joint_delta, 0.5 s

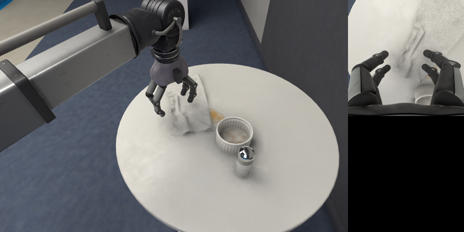R joints -49 161 157 1 -90 17, 574 601 50, -1 0 -100, 85 53 -1, 74, tips 18 -45 147, 18 45 146, -18 46 147, -18 -46 147. Torso joints 716. Camera 629 147 492, -9 67 -74, 99 2 -10

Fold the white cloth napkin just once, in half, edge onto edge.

R440529529502501212462t500519500i500477500m500478500r500522500
